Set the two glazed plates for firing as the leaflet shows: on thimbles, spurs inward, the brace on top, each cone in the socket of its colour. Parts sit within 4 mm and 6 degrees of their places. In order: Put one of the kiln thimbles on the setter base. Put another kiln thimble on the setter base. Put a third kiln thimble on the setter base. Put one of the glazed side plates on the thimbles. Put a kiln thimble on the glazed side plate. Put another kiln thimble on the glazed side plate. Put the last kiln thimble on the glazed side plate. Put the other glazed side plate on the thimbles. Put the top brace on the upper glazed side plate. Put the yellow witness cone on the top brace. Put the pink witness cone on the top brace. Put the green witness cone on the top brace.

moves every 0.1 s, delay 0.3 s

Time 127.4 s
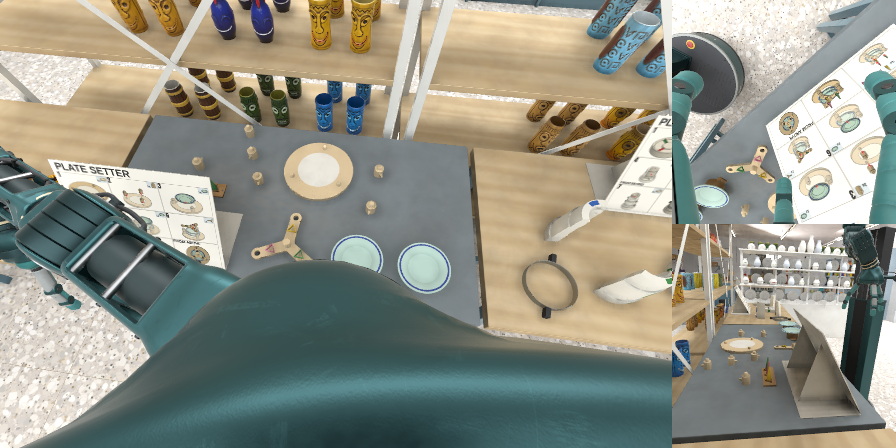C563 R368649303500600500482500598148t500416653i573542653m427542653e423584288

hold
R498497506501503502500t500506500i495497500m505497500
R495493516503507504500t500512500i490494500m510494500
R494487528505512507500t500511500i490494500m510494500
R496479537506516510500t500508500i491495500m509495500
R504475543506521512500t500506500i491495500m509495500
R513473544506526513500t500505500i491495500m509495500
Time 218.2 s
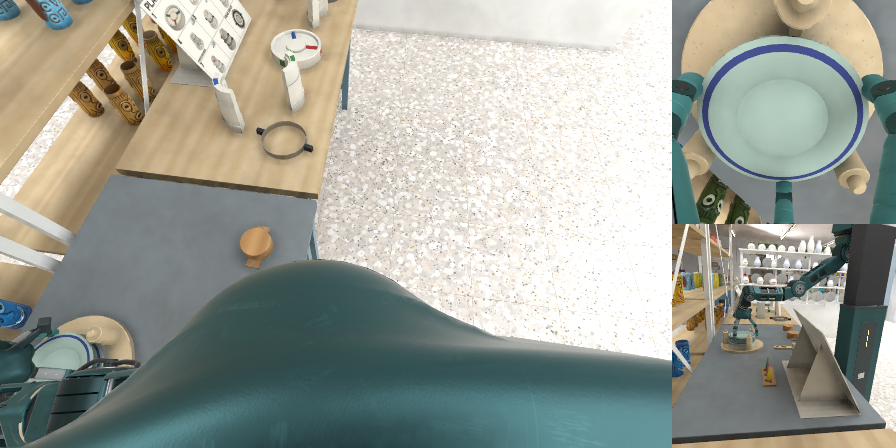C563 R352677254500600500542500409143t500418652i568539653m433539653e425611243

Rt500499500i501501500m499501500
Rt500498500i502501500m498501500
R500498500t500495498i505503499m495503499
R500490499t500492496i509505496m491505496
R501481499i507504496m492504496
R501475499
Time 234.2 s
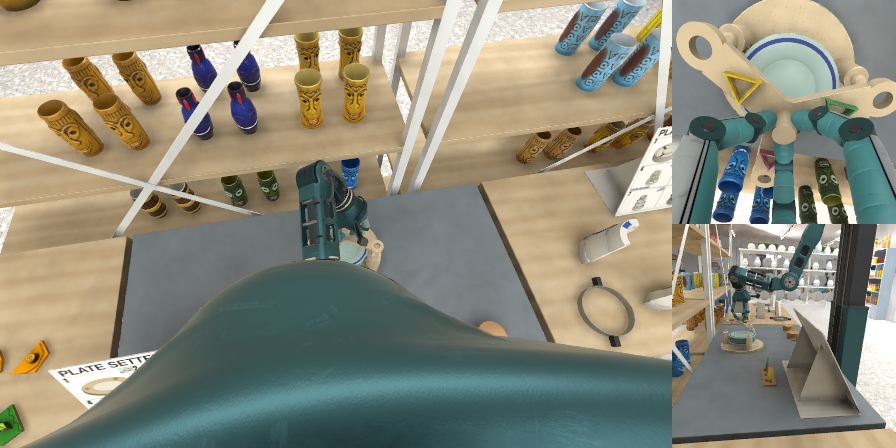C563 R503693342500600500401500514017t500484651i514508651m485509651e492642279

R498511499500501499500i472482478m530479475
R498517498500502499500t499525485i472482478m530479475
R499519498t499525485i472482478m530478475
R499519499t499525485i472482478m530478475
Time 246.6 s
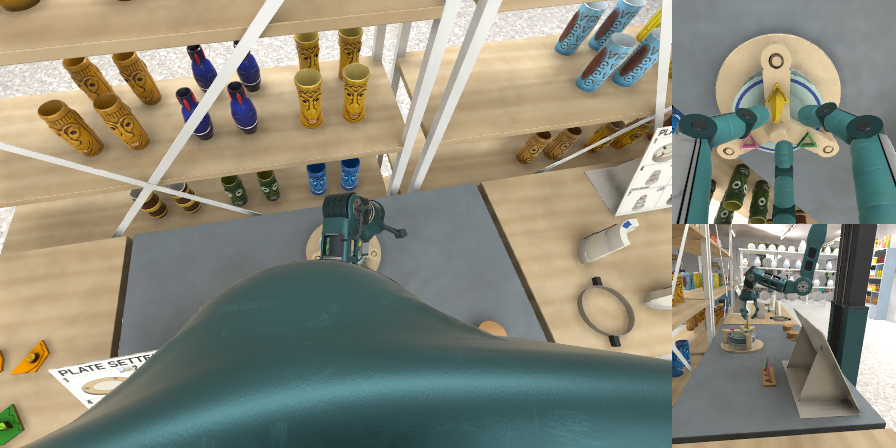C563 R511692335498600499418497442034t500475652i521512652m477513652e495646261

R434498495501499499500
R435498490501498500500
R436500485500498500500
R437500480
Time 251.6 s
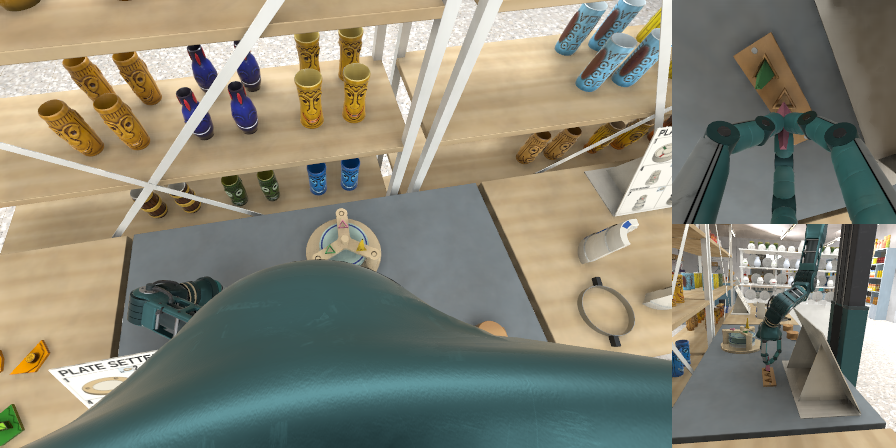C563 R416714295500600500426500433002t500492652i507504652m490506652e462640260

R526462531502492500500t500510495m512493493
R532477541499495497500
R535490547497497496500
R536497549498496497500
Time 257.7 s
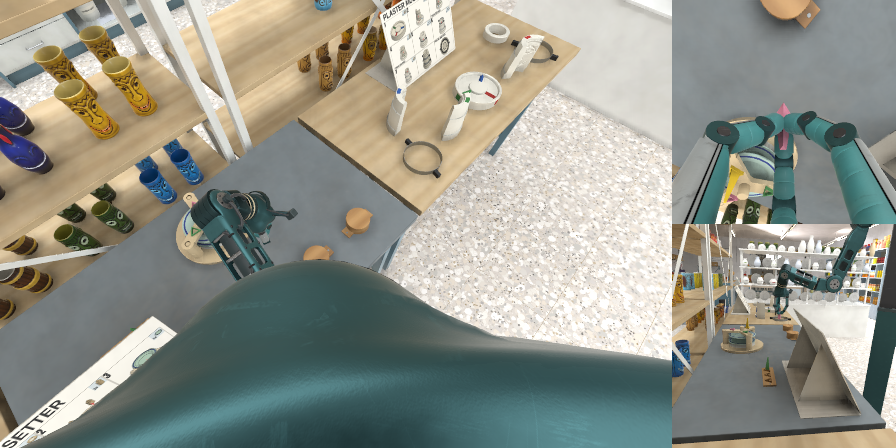C563 R448687337500600500445500417002t500492652i506504652m489506652e477643270

B536502551
R498502503 B543503560
B547503568
B551504572
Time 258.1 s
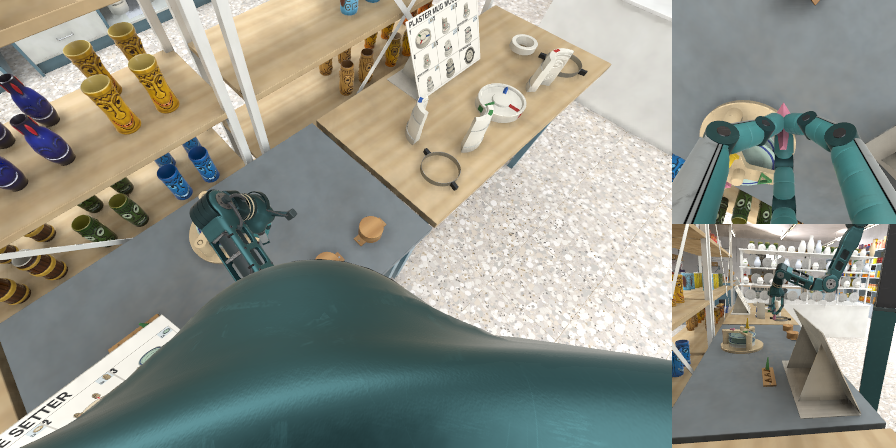C563 R448687337500600501445500417002t500492652i506504652m489506652e478643270

B553504575
B553504575
B550504571
B546503566
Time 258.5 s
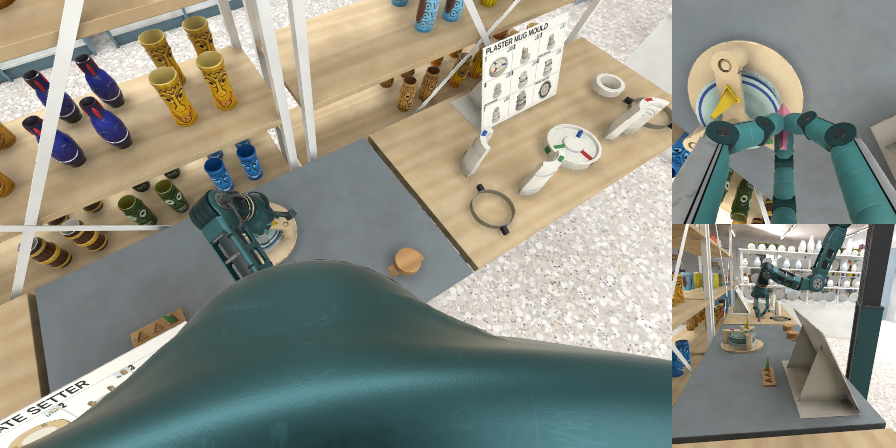C563 R448687337500600500445500417002t500492652i506504652m489506652e479643268

B541503557
Rt500507497i492495495m509494495 B534502548
B526501535
B516501521
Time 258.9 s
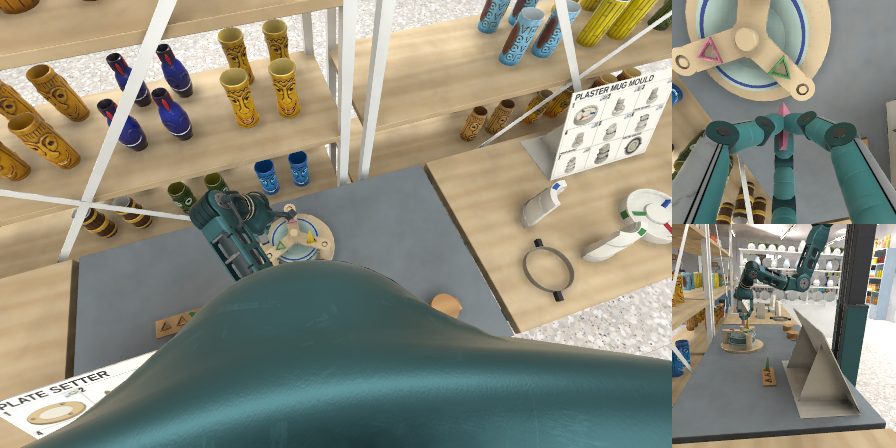C563 R448688336500600500445500417002t500492652i506504652m489506652e479643267

B507501510
R502499498
R502498498
R501499499
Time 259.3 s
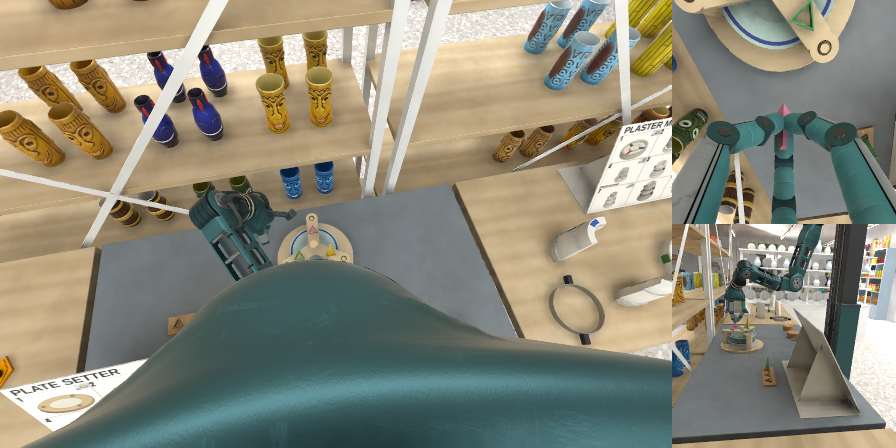C563 R448688336500600500445500417002t500492652i506504652m489506652e478643269

hold
hold
hold
hold
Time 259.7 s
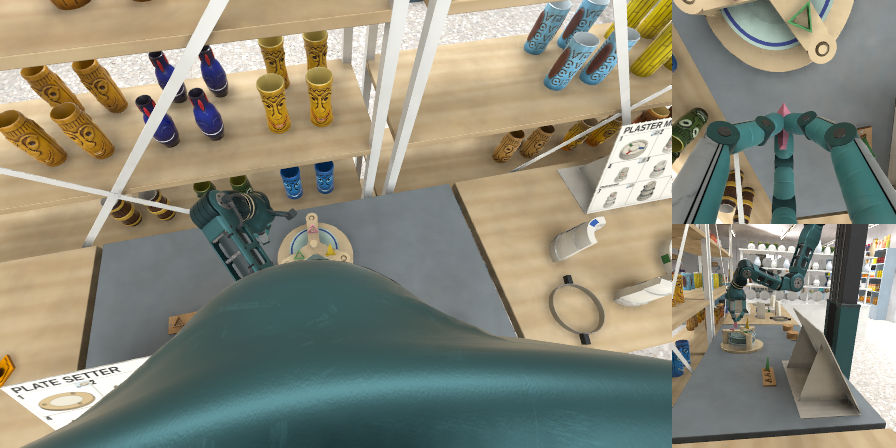C563 R448687337500600500445500417002t500492652i506504652m489506652e477643271

hold
R511499504500503500500 B500500500
R523499510500506500500
R536499515500511500500
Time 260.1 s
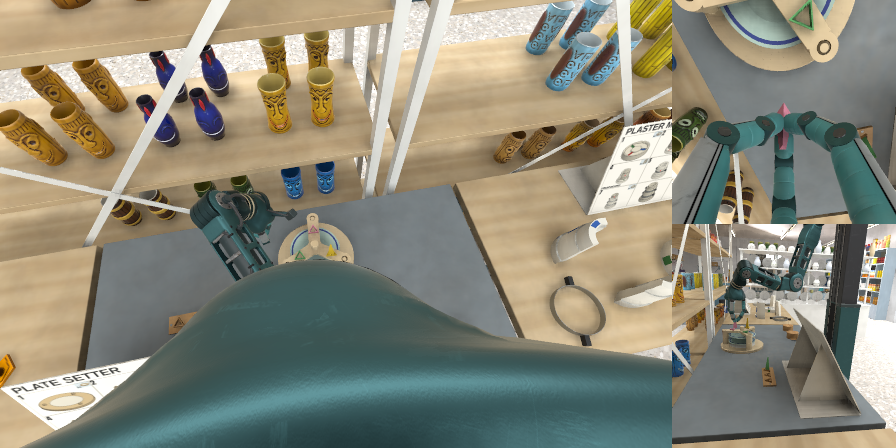C563 R448688337500600500445500417002t500492652i506504652m489506652e478643270

R545500518500514500500
R549499520500516500500
R547498520500516500500
R538499517500513499500t500508496i491494495m510493494
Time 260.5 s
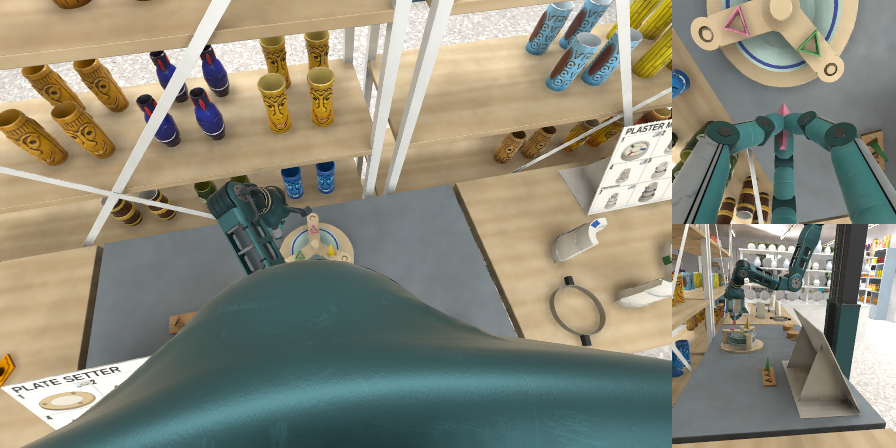C563 R459687341500600500436500424002t500492652i506504652m489506652e480643271

R529502512500509499500t500509495i489493494m511492493
R515501507t500510494i488493492m513491492
Rt500507496i492495495m508494495
R500500500m508494495
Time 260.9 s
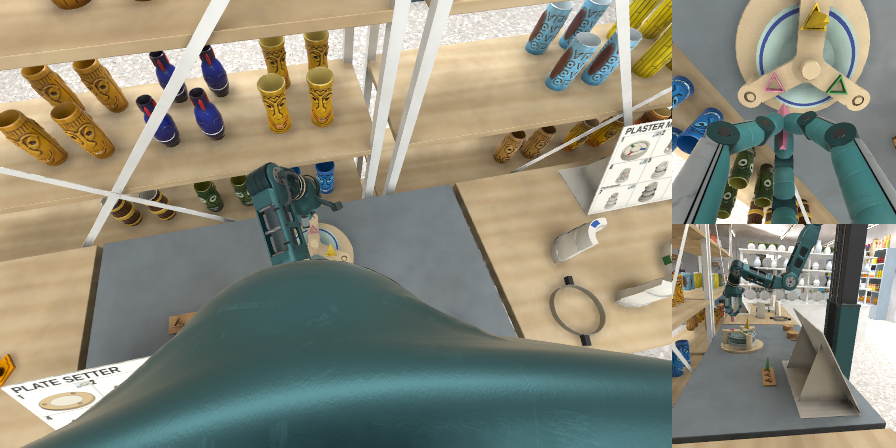C563 R477687349499600500421499438002t500492652i506504652m490506652e484642277

Rm508494495
R500501500m508493495
R500507499m508493495
R499514499m508493495
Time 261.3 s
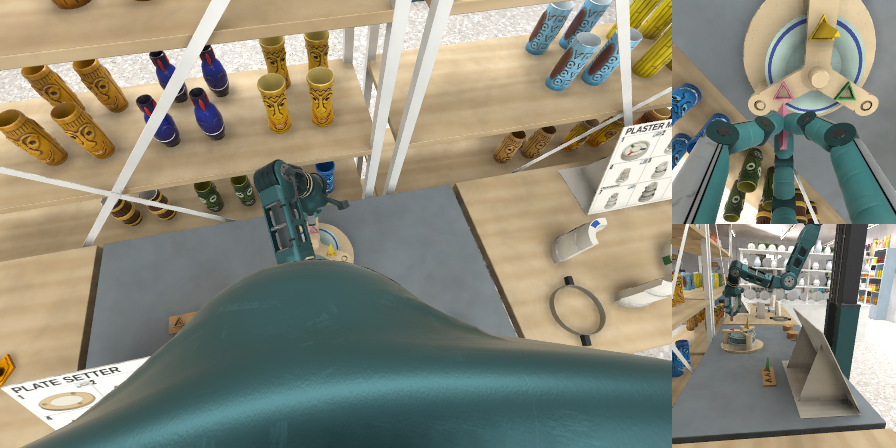C563 R480687350500600500420500440002t500492652i506504652m490506652e485641278

R499520498m508493495
R499521499m508493495
R500519499m508493495
R500516500m508493495
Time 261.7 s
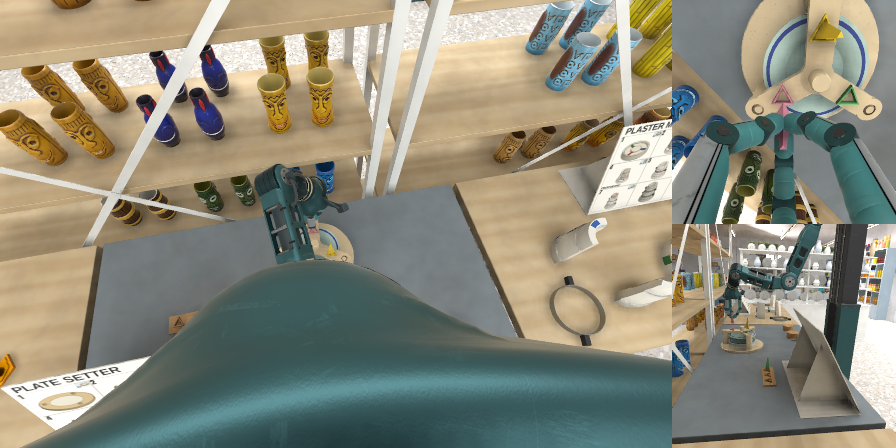C563 R479691350500600500420500440002t500492652i506504652m490506652e485642277

R500512500m508493495
R500508500m508493495
R500504500m508493495
Rm508493495
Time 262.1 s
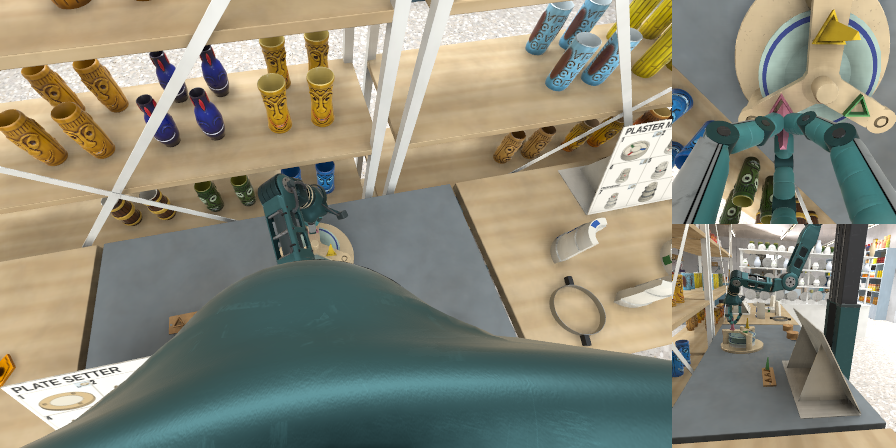C563 R479699350500600500420500440002t500492652i506504652m490506652e485642276

Rt500508496i491494494m510492494
Rt500509495i489493493m511492493
Rt500507496i492495495m509493495
Rt500502499i497498499m503498499
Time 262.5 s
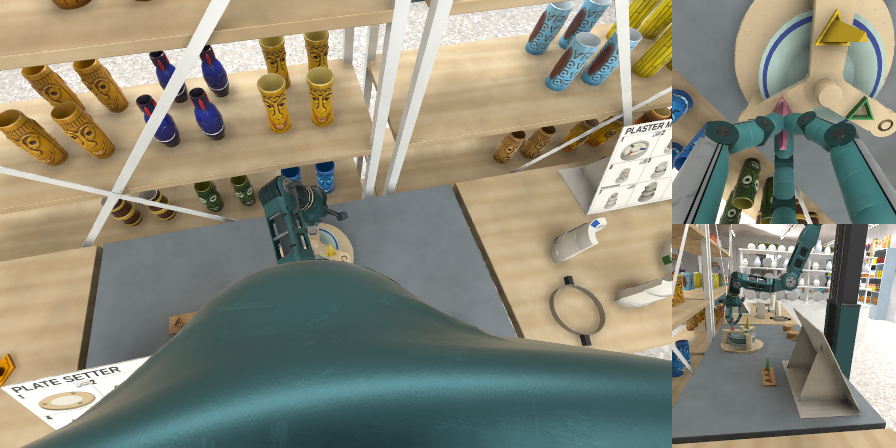C563 R479700350500600500420500440002t500492652i506504652m490506652e485642277

R499500500t500499500i501500500m499500500
Rt500499500i501501500m499501500
Rt500498500i502501500m498501500
Rt500498500i502501500m498501500
R500499500t500494500i506504500m495503500
R500489500t500489500i512507500m490506500
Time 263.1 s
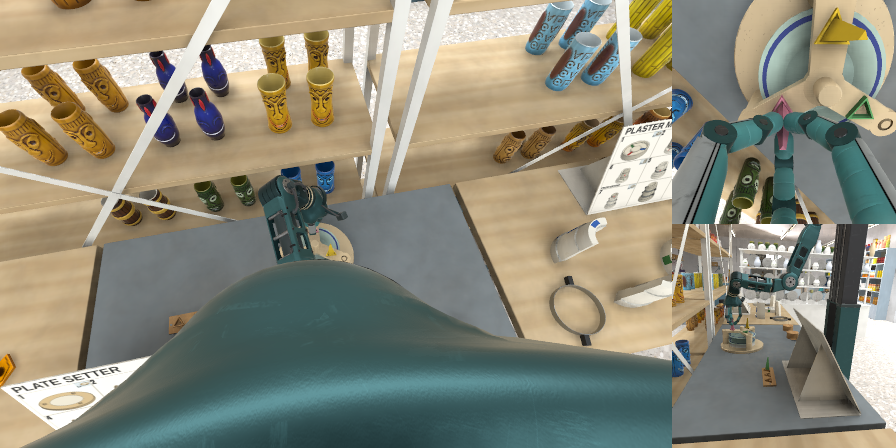C563 R479700350500600500420500440005t500490652i508504653m488507652e485642276

R499479498t500487500i513507500m489506500
R491474491m493504500
R480476482m498501500
R466485472
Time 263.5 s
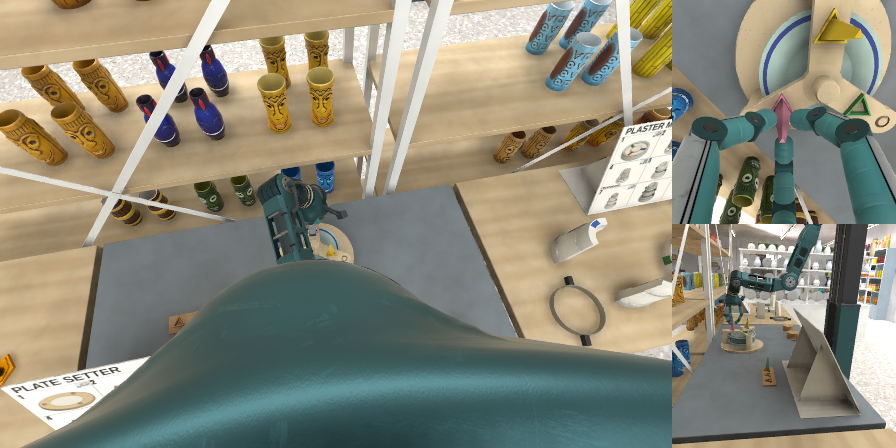C563 R479697350500600500420500440023t500481652i516509652m481511652e485642276

R455494464500499500500
R451499460500498500500m500500501
R449500460499498500500
R449501460499498500500
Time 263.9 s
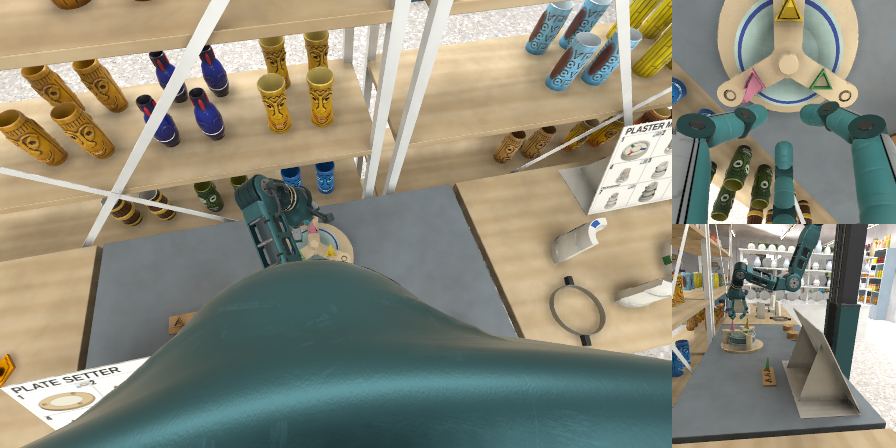C563 R469689341500600501420500440035t500474652i522513652m477513652e483643272

R449501460500497501500
R450501460502495503500
R450502461504493505500
R450505461503492505500
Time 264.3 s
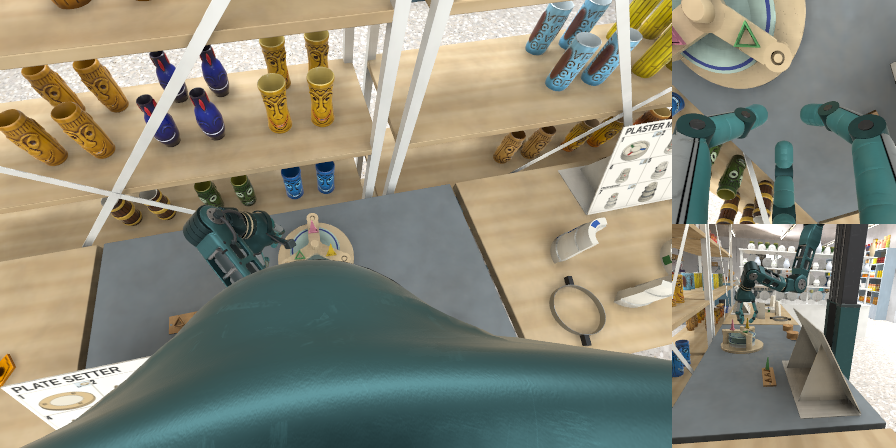C563 R447689324500600501422501437036t500474652i522513653m477513653e479644266

R450509460502494505500
R453519463498499501500
R458530468495503497500
R464535475495504496500
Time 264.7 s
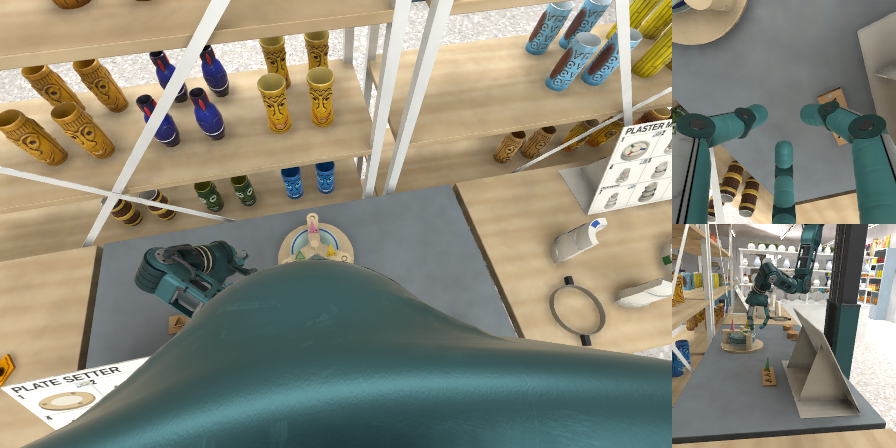C563 R426690307495600506429501430036t500474652i522513653m477513653e474644260

R472535481497503497500
R481530487498501498500
R488523491
R494512495
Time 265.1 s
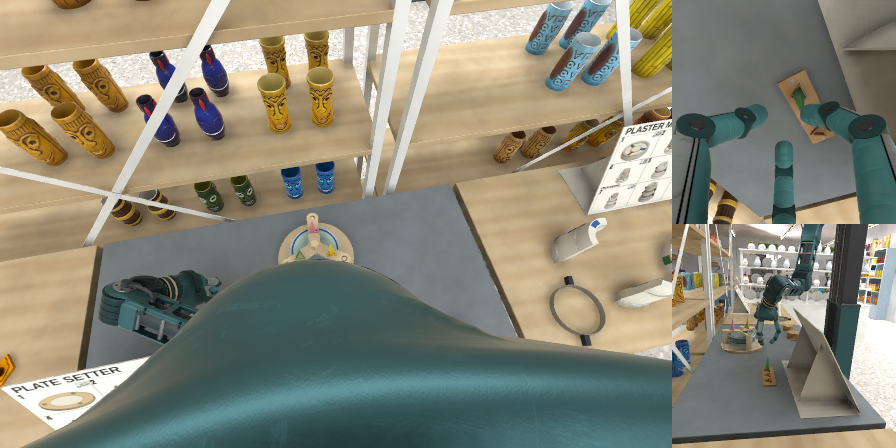C563 R410703294499600502426501432036t500474652i522513653m477513653e462640259

R498504498
hold
hold
R500512501499501500500
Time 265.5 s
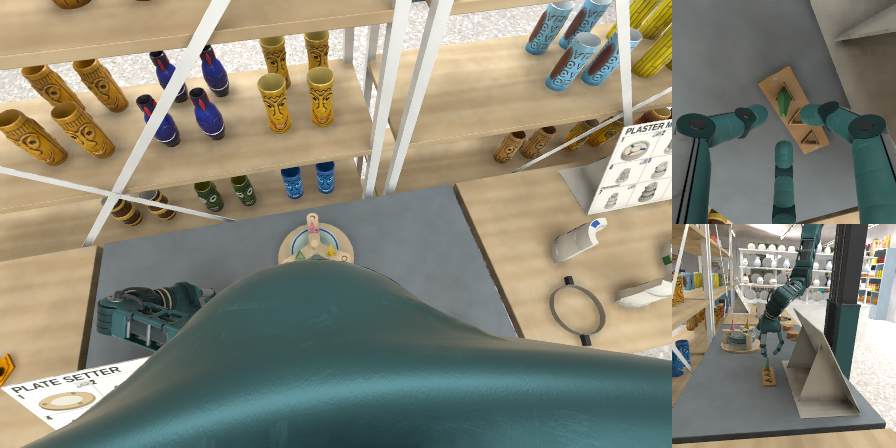C563 R405711291500600501426501433036t500474652i522513653m477513653e453636260

R501525502
R501527502
R500522501
R500512501
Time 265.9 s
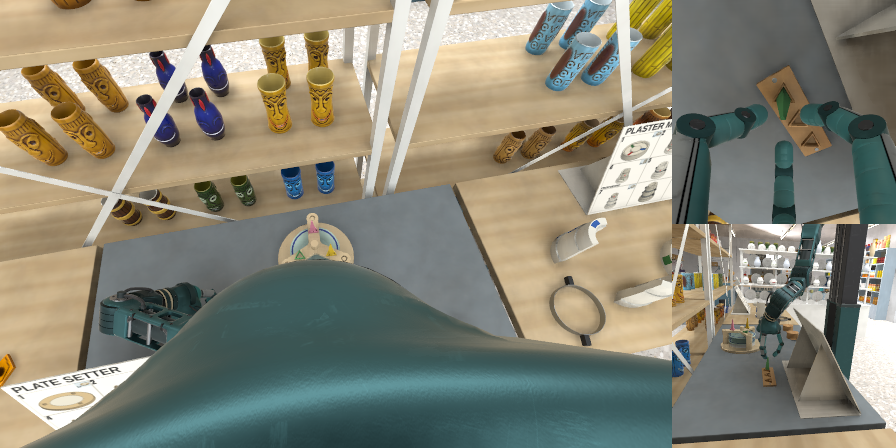C563 R405715291500600500426500433036t500474652i522513653m477513653e452635261

R500504500
hold
hold
Rt500502500i497499500m503498500
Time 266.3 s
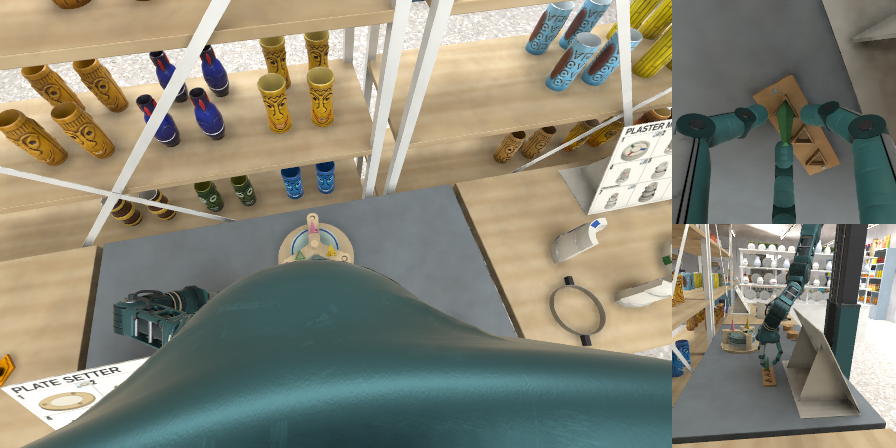C563 R406722291500600500425500433036t500474652i522513653m477513653e447631262

Rt500504500i496497500m505497500
Rm505497500
Rt500504501i495497500m505497500
Rt500504501i495497500m505497500
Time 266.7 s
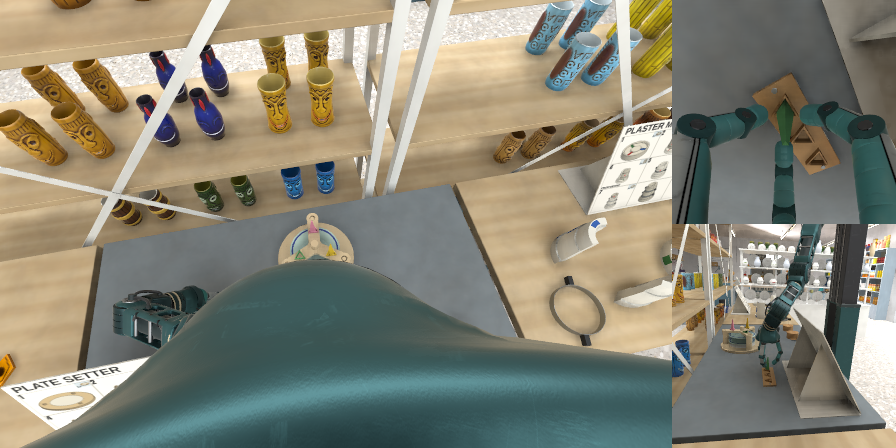C563 R405722291500600500425500433033t500475652i521512653m478512653e446631263

Rt500505500i495497500m505497500
Rt500506500i495497500m505497500
Rt500506500i495497500m505497500
Rt500506500i495497500m505497500
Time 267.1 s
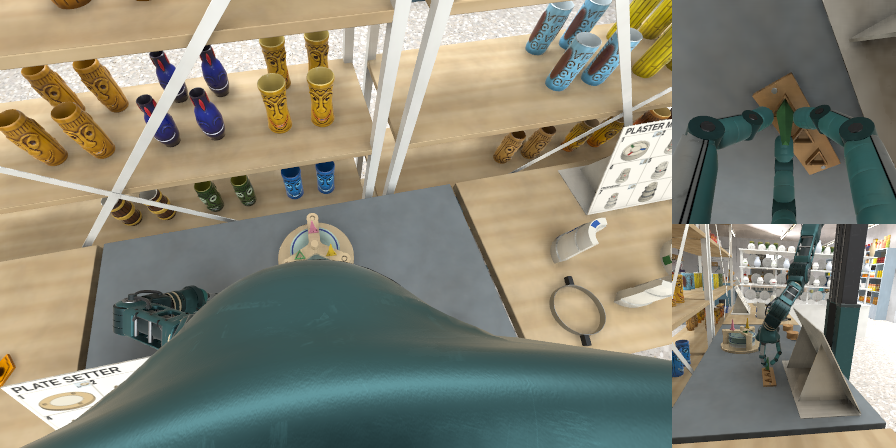C563 R405722291500600500425500433020t500481653i516509653m485509653e447631263

Rt500506500i495497500m506497500
Rt500506499i495497499m506497499
Rt500502499i498499499m503498499
Rt500505497i492496495m507496495
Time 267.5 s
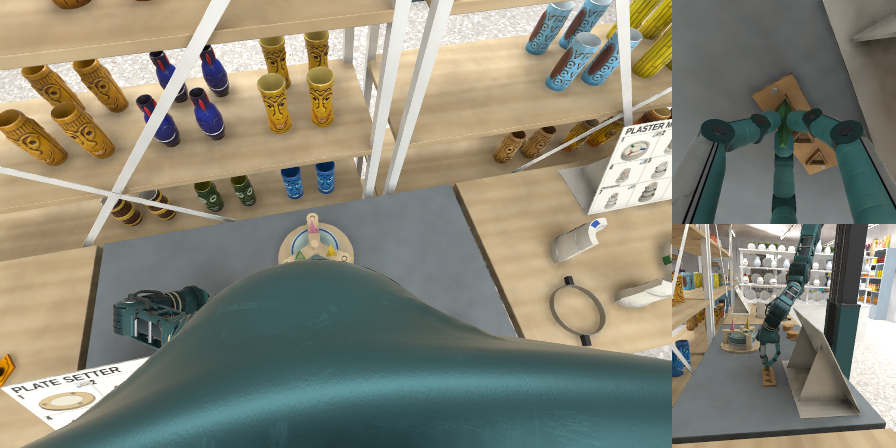C563 R405722291500600500425500433007t500488653i510506653m490506653e447631263

Rt500509495i487493492m512493492
R500498500t500511494i485492491m515492490
R501488501
R501476501
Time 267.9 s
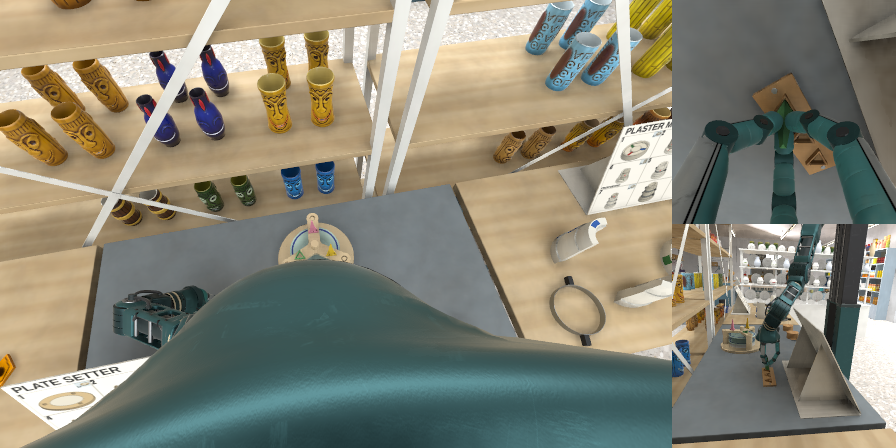C563 R405722291500600500425500433003t500490653i509505653m492505653e447631263

R503464502500499501500
R506457503501499502500
R511455505503496505500
R515455507505493508500
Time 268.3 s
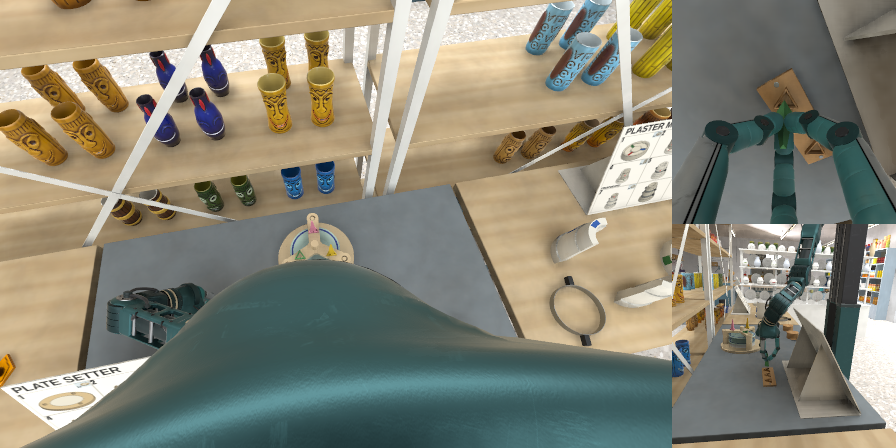C563 R406715292500600500426500433002t500490652i508505652m492504653e451634261

R523457510506493509500
R536463519506495506500
R547473526505498502500
R553487531502503498500
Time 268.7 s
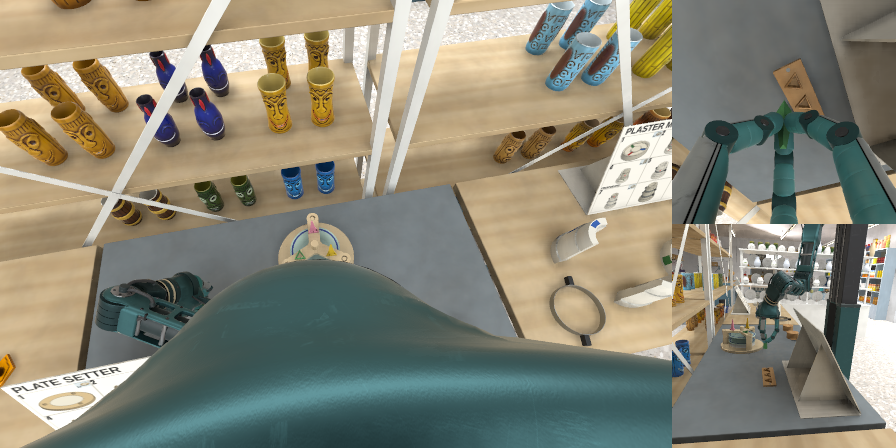C563 R410696294491599505431497428002t500490652i508505652m492504653e464641258

R555498532499507494500
R554501532496509492500
R554500533494509493500
R554499534494509494500
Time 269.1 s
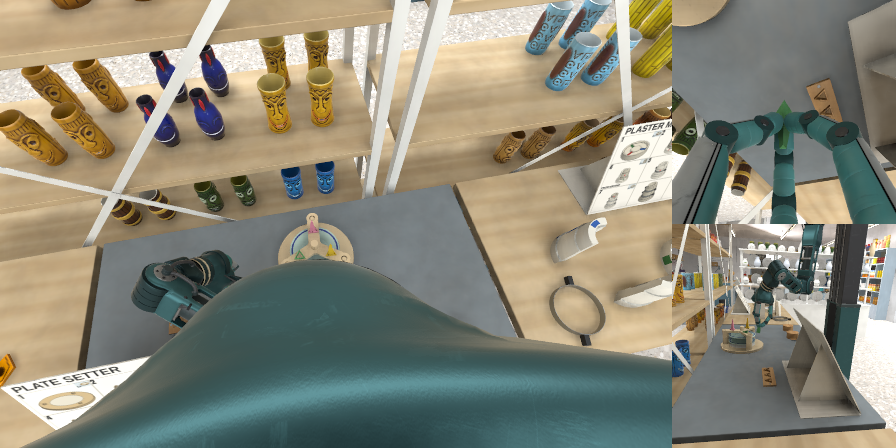C563 R430687305489599510431499428002t500490652i508505652m492504653e479646256

R553499534495508495500
R549499531497505497500
R542499525
R533500519500501499500
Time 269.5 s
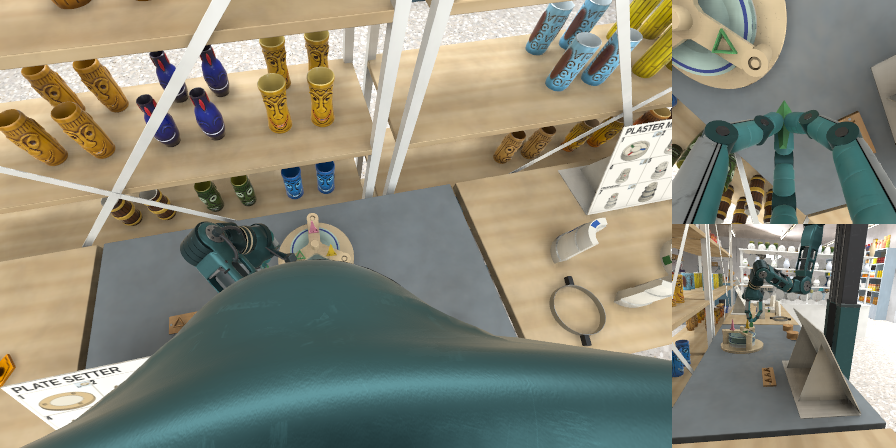C563 R453687319498600502422500438002t500490652i508505652m492504653e483646259

R522500512
R511500506
hold
hold
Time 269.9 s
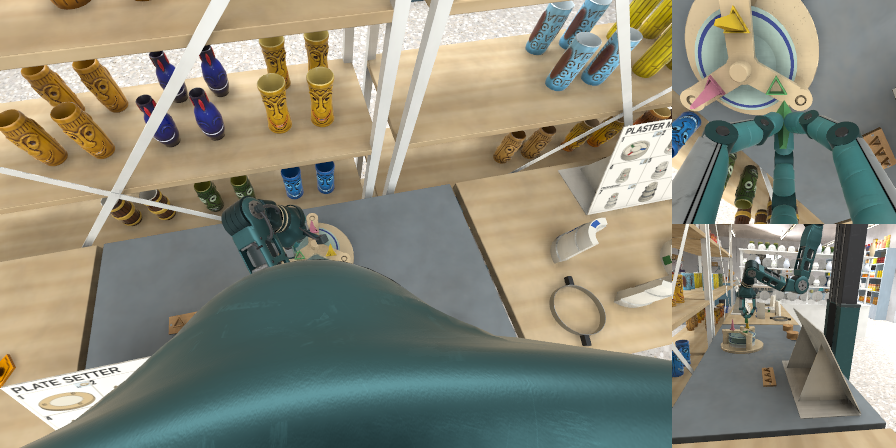C563 R469687329500600499420499440002t500490652i508505652m492504653e486646263

hold
R499508500502500501500
R499516499503500502500
R499521498503500502500
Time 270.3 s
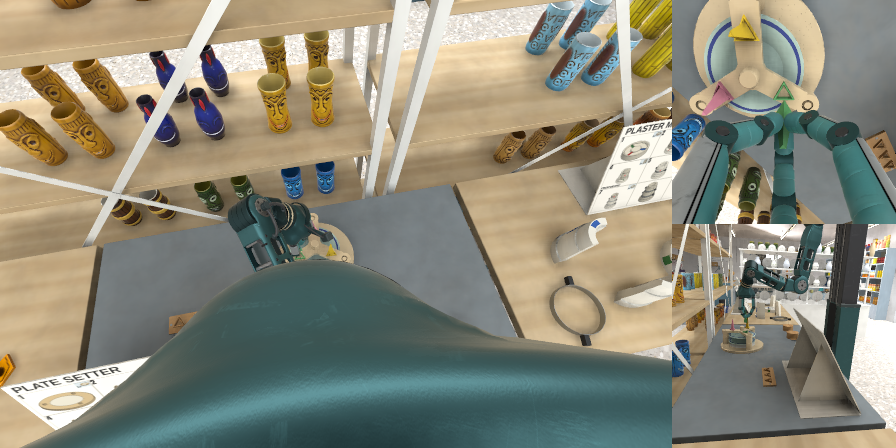C563 R471687330500600500420500440002t500490652i508505652m492504653e487646263

R500522499502500502500
R500520500
R500517500
R499513501
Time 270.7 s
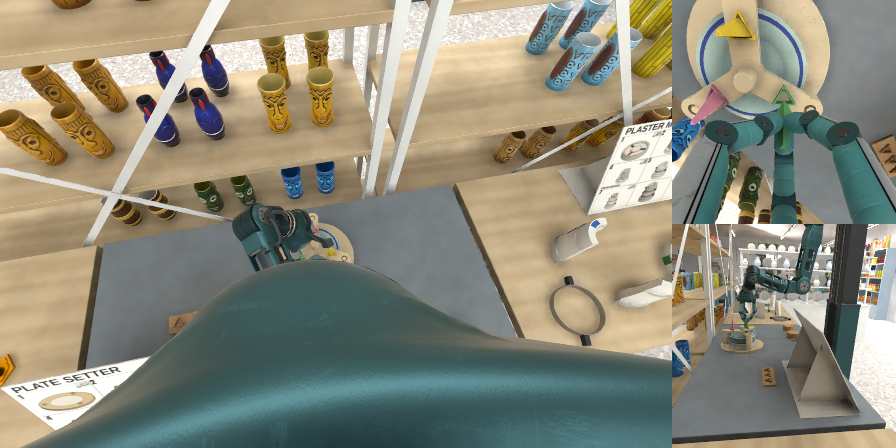C563 R470694329498600503420500440002t500490652i508505652m492504653e488646260

R499509501
R500505500
hold
hold
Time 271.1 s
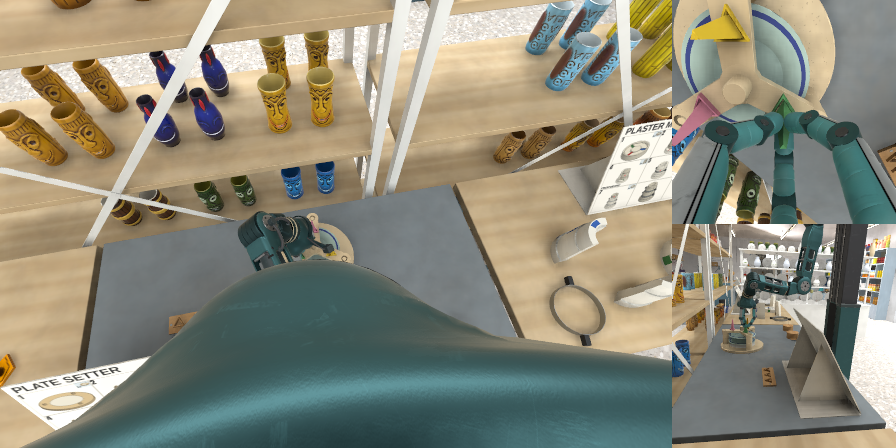C563 R470700330497600503420500440002t500490652i508505652m492504653e489647259

R500502500
Rt500508496i490494494m510494494
R500501500t500503499i496498498m504498498
R500500500t500499500i501500500m499500500
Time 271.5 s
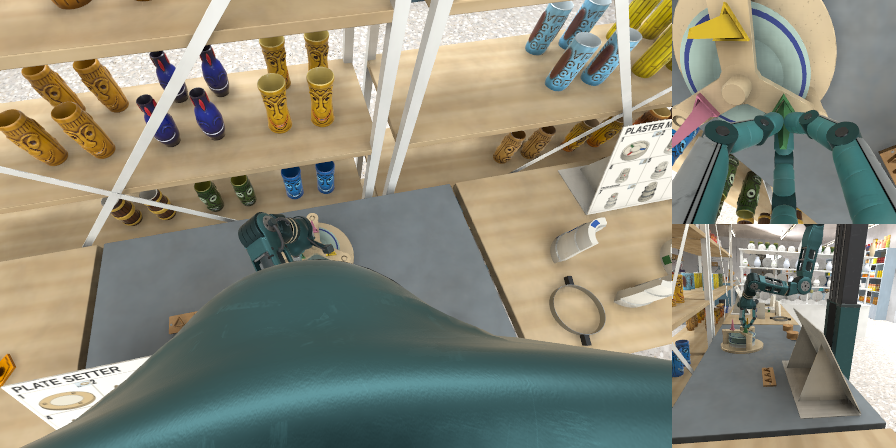C563 R470701330497600504420500440002t500490652i508505652m492504652e489647259

Rt500499500
Rt500498500i501501500m499501500
Rt500498500i502501500m498501500
R500498500t500494500i505503500m494503500
R500489499t500489500i510506500m490506500
R501478499t500485500i513508500m487508500
R501465497499500499500t500488500i512507500m488507500
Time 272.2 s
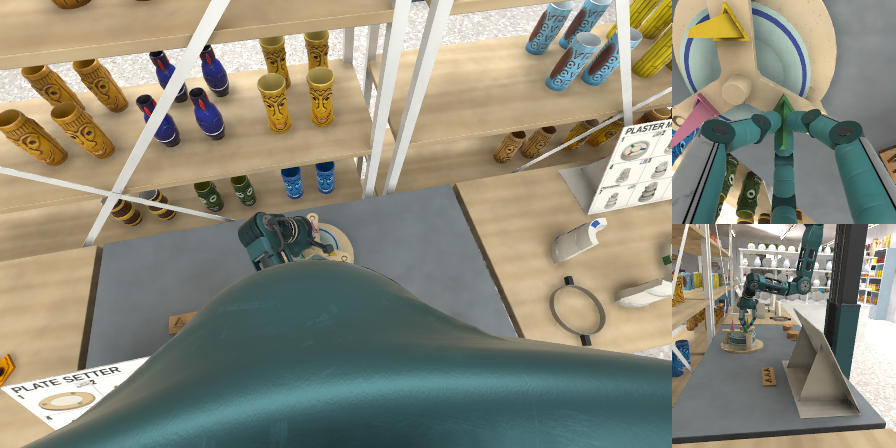C563 R470701330497600503420500440007t500488653i510506653m490506653e489647259

R502457492498499498500
R504460475498498498500
R507468458498498498500t500499500
R509481450499498499500
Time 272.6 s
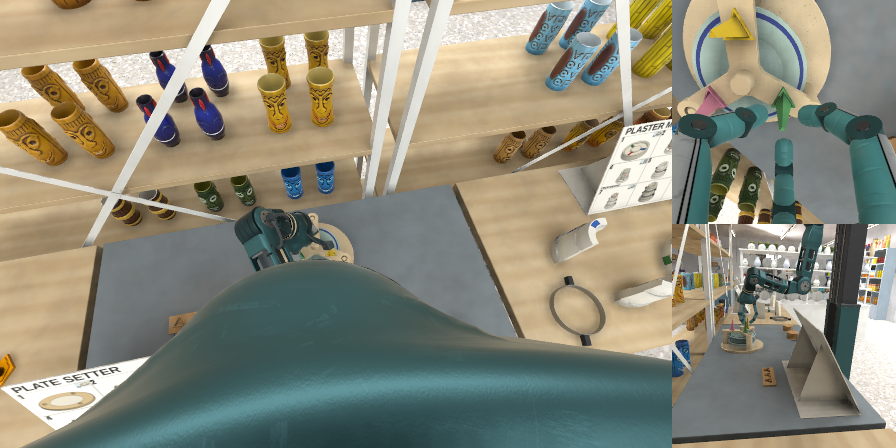C563 R471692329498600503420500440036t500473653i522513653m478513653e488646259

R509492452500497500500
R508499462
R505501474
R502501487
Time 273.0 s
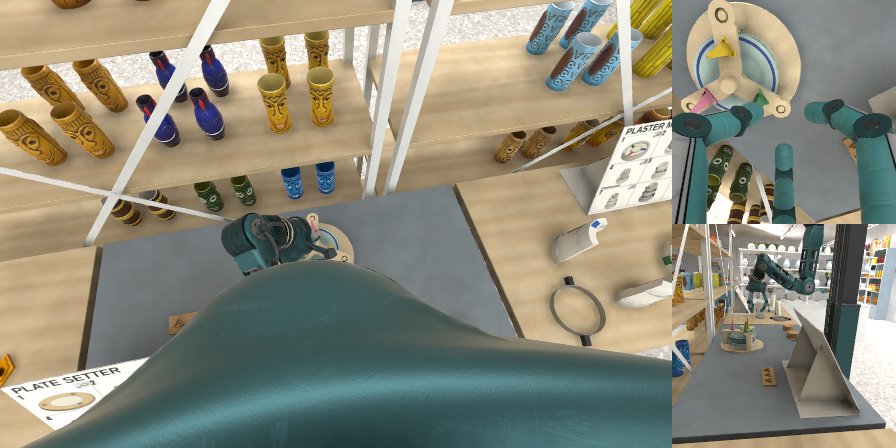C563 R473678314500600502421501438044t500470653i526515653m474515653e492647251

hold
hold
Rt500498500i502501500m498501500
Rt500492500i507504500m493504500
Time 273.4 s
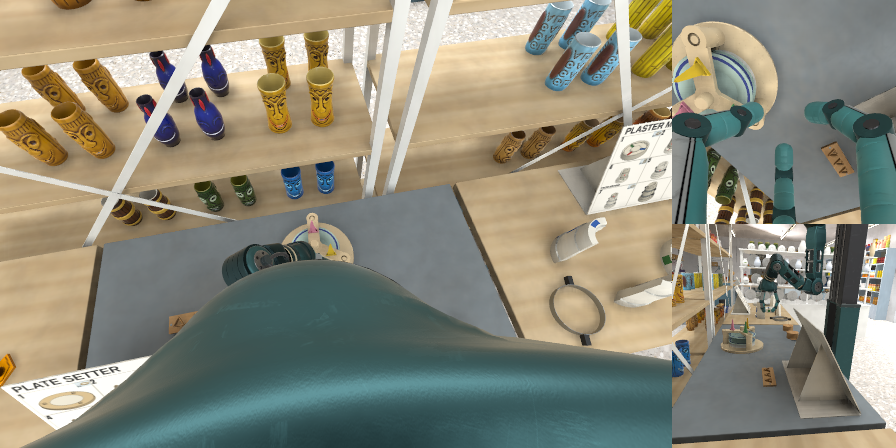C563 R475678303500600502423501437044t500470653i526515653m474515653e498647243

Rt500487500i511507500m489506500
Rt500484500i514508500m486508500
Rt500483500i515509500m485509500
Rt500483500i516509500m484509500
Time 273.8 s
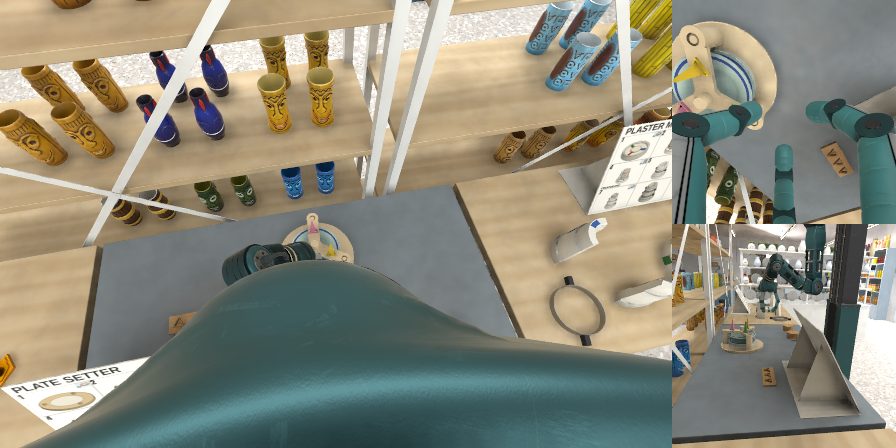C563 R475678302500600502423501437049t500467653i528516653m472516653e499647243

Rt500483500i516509500m484509500
Rt500483499i516509499m484509499
Rt500482499i516509499m484509499
Rt500483499i516509499m484509499
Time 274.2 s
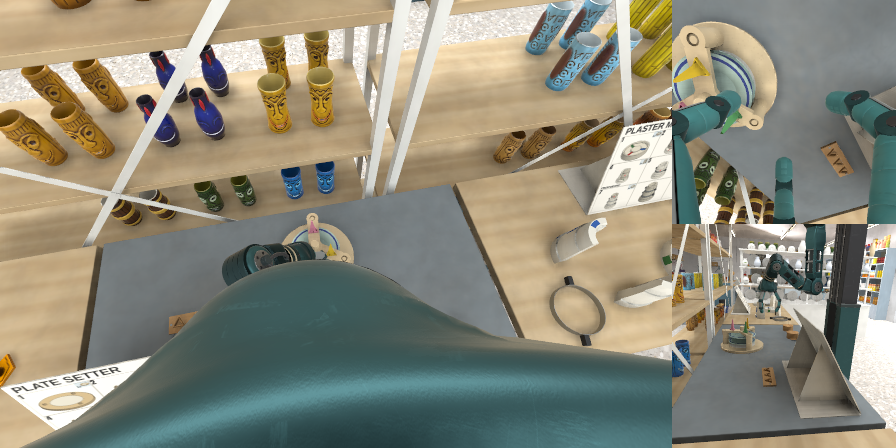C563 R475678302500600502423501437091t500446653i546527653m454527653e499647242

Rt500490501i512507500m488507500
Rt500494501
Rt500495500m498501500
Rt500498499
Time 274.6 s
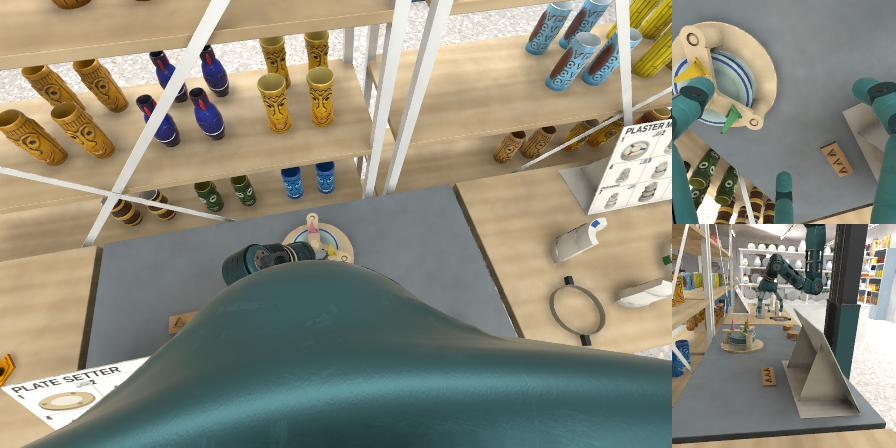C563 R475678303500600502423501437138t500422652i566538652m433538653e498647243

hold
Rt500501500
hold
hold
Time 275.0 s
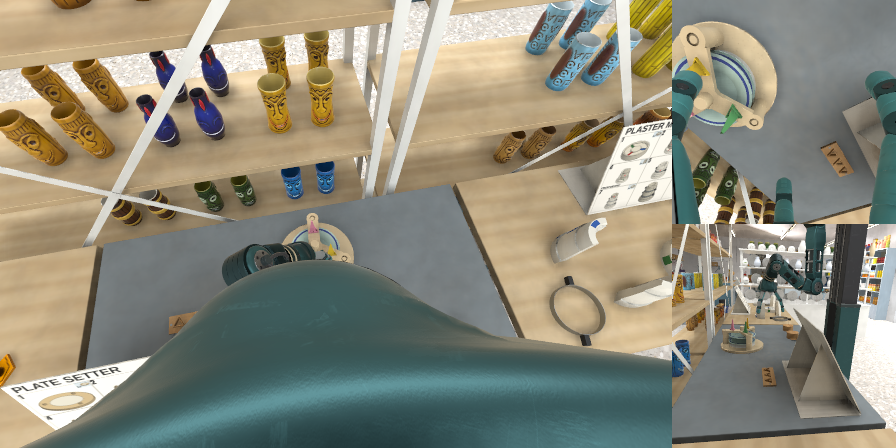C563 R475678303500600502423501437148t500415652i573542652m427542653e499647243

hold
hold
hold
hold
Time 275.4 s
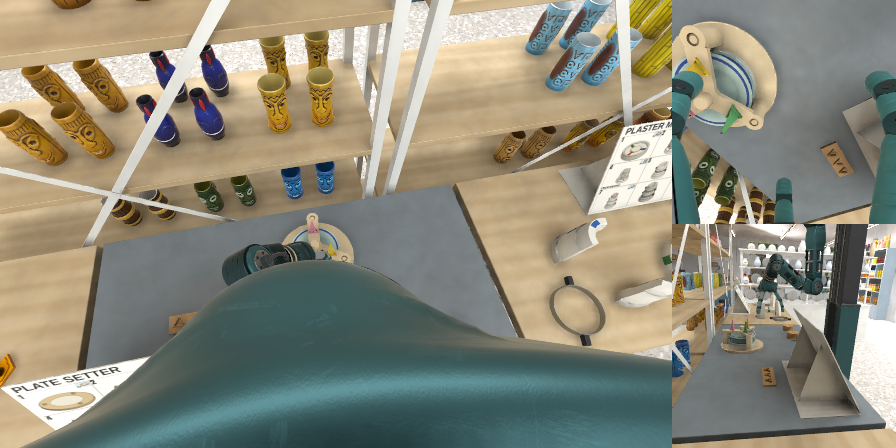C563 R475678302500600502423501437148t500416652i573542653m427542653e499647243

hold
hold
hold
hold
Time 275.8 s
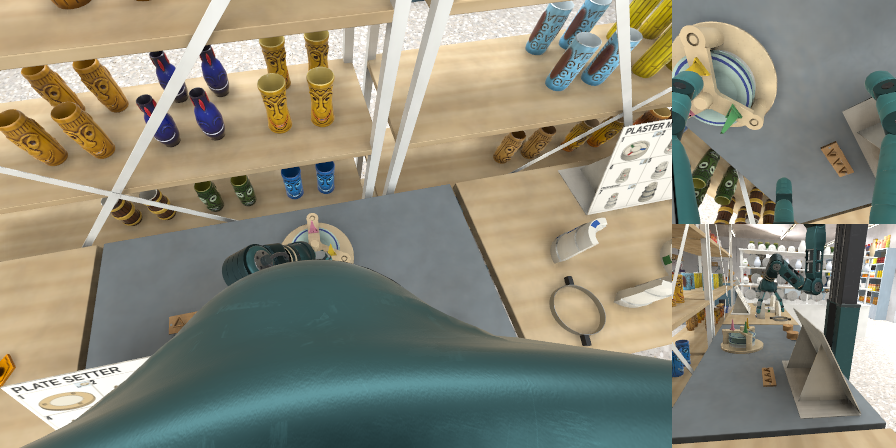C563 R475678302500600502423501437148t500416652i573542653m427542653e499647243

done
